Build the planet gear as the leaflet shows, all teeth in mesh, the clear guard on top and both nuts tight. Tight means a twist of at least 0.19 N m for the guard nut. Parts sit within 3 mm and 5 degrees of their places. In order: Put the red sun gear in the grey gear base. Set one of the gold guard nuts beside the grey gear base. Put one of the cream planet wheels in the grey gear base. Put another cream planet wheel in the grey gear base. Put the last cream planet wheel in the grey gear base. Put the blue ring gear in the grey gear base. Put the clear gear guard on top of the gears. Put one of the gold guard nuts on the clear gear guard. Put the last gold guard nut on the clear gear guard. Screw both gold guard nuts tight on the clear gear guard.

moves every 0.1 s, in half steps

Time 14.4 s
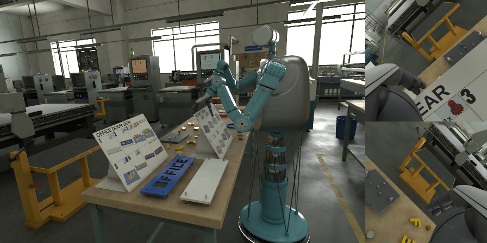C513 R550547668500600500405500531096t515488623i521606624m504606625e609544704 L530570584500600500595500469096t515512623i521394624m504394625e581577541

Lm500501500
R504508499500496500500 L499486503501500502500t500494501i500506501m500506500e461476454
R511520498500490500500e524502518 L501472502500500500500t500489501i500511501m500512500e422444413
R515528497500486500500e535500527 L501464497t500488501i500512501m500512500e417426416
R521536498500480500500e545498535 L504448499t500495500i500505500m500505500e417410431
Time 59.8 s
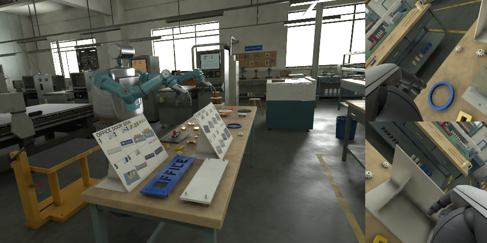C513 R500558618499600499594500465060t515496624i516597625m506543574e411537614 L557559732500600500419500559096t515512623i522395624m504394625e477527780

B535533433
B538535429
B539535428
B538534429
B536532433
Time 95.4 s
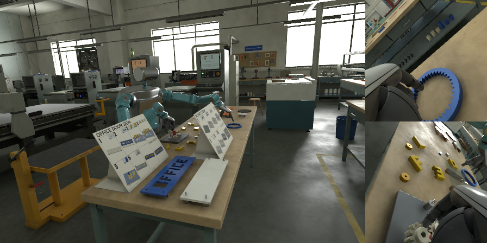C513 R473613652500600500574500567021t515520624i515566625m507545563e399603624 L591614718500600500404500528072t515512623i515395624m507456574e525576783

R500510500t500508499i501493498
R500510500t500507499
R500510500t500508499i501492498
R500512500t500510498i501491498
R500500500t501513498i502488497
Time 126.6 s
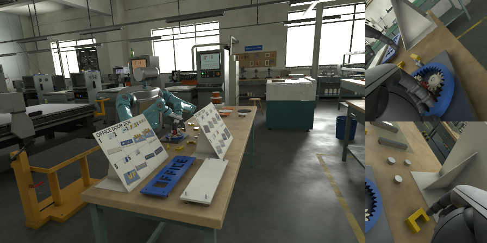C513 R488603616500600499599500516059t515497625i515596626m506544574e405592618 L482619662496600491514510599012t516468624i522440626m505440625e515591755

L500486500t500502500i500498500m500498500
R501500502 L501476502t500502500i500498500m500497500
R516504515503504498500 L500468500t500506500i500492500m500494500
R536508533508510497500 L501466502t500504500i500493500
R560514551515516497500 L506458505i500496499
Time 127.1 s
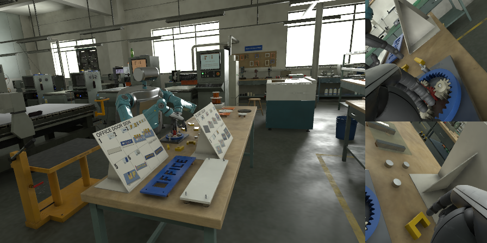C513 R490603618501600501599499514059t515497625i515596626m506544574e407593620 L482614662496600491514510599022t516472624i522435626m505435625e516588754

R576516566518520494500 L517452513498496501500
R586516576521522495500 L545466534494478505500m499499500
R586518580522524493500 L575488554489462508500
R588516582524524495500 L595506569488454511500
R588518582522524496500e557502547 L601514573489452513500
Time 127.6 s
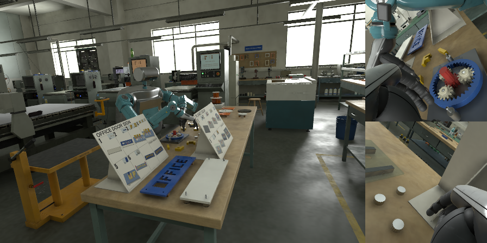C513 R511607638506598519600495494059t515497625i515596626m506544574e423597632 L494606670495599484495516599026t515473624i522433625m504433625e520588769

R588518579522524496500e555492544 L605514575491452514500
R587520578523522498500e555494551 L606512576489452515500
R586520576523522498500e558494559 L604514577490452517500
R583522573522522499500e555490561 L604516577493452518500
R568516559519516499500e543482545 L603514576494454519500
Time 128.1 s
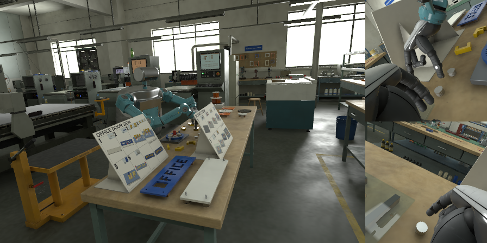C513 R536613662513591539596499471059t515497625i515597626m506544574e438594646 L524610693490595470446520582026t515474624i522433625m504433625e518589798

R546510543513512498500e529478526 L602514574493454520500
R525504521e513486511 L602514571494454522500
R508502507502502499500 L602514571497454522500
L602514571497456522500
L598512569497458522500
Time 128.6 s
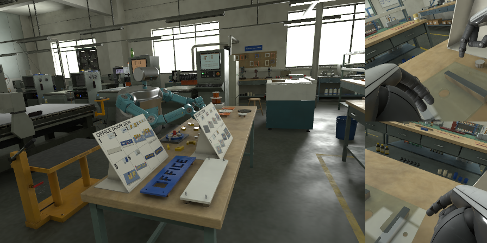C513 R543614668516589544594500466059t515497625i515596626m506544574e442591650 L551613712486591460415509551026t515474624i522433625m504433625e514585813

L578508559499466518500e498480521
L555506541499476513500
L528502521500488507500
L509500506
hold
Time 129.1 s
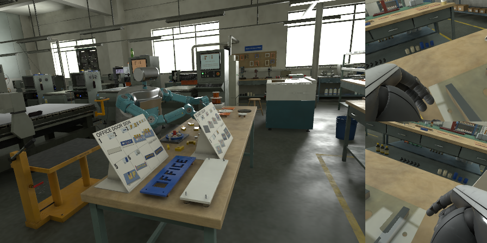C513 R543614668516589544594500466059t515497625i515596626m506544574e442592650 L563614722484588456406500534026t515474624i522433625m504433625e513582816

hold
hold
Lt499504501i499494502m500504498
Lt499516502i497482503m501516486
Lt500529501i496471501m501521470
Lt501531498i495471497m502517459
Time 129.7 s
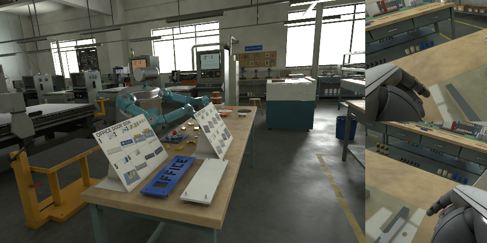C513 R543614668516589544594500466059t515497625i515596626m506544574e442592650 L563615722484588456406500535050t515495627i518407628m505453601e513582816

Lt500523496i496481495m501507467
Lt500512497
Lm500500493
Li500496499m500500497
hold
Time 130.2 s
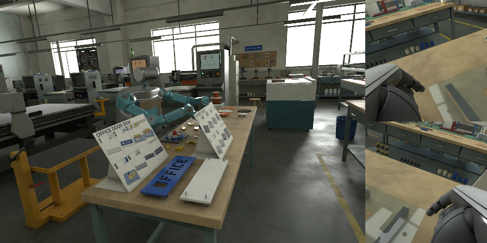C513 R543614668516589544594500466059t515497625i515596626m506544574e442592650 L563615722484588456406500535070t515512623i515398625m506456575e513582816

hold
hold
R503518498500502500500e498500497 L503514498t500491501i500503501
R504536495e494502492 L505530494i500504501
R501542494e492506496 L507538492500502500500t500493501i500504501
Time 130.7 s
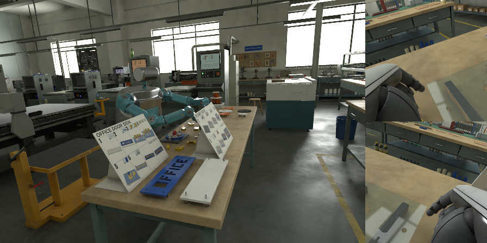C513 R543619667516589543594500465059t515497625i515597626m506544574e441592649 L564619721483588456406500535062t515504624i515398625m506456574e513583815

R500538497500502500500e494510502 L505536494i500506501
R501530502e497508502 L502528496t500494501i500507502m500500499
R501522504e497504500 L499522496t500499500i500503500m501500500
R502512506e500496497 L498512494t500497500i500503500
R503504508e503494498 L496506491t500493501i500506501m500500498
